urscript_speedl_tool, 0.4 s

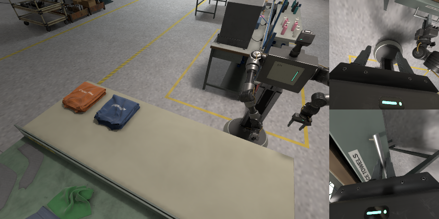R 771 1312 824, -38 53 -76, 24 85 47, 11. L 1037 1055 846, 0 100 0, -89 0 45, 70. Base. Camera 2016, 1 72 70, 100 -2 0

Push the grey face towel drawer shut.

speedl(in_tool([0.000, -0.004, 0.007, 0.00, 0.00, 0.00]), a=5) # right
rq_move(242) # right
speedl(in_tool([-0.001, -0.001, 0.000, 0.00, 0.00, 0.00]), a=5) # left
rq_move(92) # left
set_base([0.000, 0.000, 0.000])
